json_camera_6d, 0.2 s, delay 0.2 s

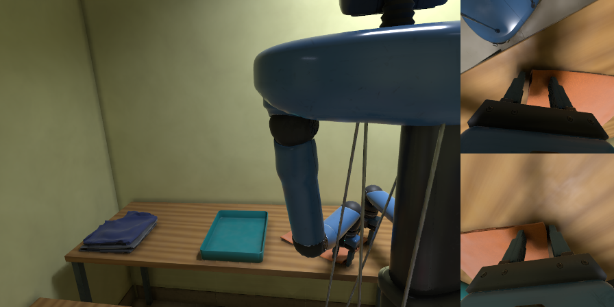R 590 378 1275, -4 94 34, 68 27 -68, 48. L 447 422 1147, -2 93 36, -69 -27 67, 48. Base. Camera 746, -7 -96 -25
{"right": {"position": [0.590, 0.378, 1.275], "rotation": [0.731, -0.204, 0.652, 0.682, 0.274, -0.678], "gripper": 0.048}, "left": {"position": [0.447, 0.422, 1.147], "rotation": [-0.727, 0.237, -0.645, -0.687, -0.272, 0.674], "gripper": 0.048}, "base": [0.000, 0.000, 0.000]}

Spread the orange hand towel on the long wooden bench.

{"right": {"position": [0.588, 0.380, 1.278], "rotation": [0.724, -0.207, 0.658, 0.688, 0.271, -0.673], "gripper": 0.033}, "left": {"position": [0.445, 0.424, 1.149], "rotation": [-0.726, 0.236, -0.646, -0.687, -0.273, 0.673], "gripper": 0.033}, "base": [0.000, 0.000, 0.000]}
